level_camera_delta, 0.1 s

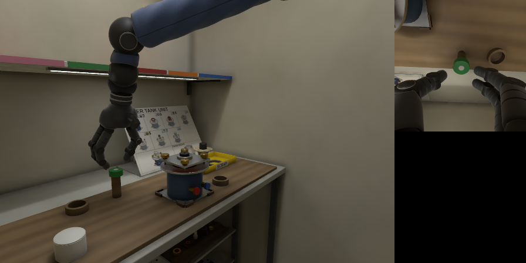R -251 205 695, -19 97 18, -68 0 -74, 54, tips 0 -39 177, 15 37 178, -15 38 178. Base. Camera 344, 0 17 99, 100 -1 0

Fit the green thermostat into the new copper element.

R501504500500500501501t500500500i500500500m500500500 B500500500
